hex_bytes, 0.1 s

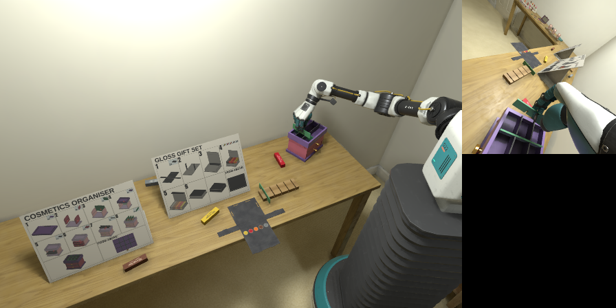R 345 997 1213, -2 100 -3, -75 -4 -66, 0, tips 15 40 124, 23 53 125, 7 53 125, -10 43 56, -22 41 51. Base. Camera 1981, -1 69 72, 100 2 0

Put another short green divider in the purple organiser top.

7D56FC7E77F87F27C6FFF800800800800800800800800800800800800800800800800800800
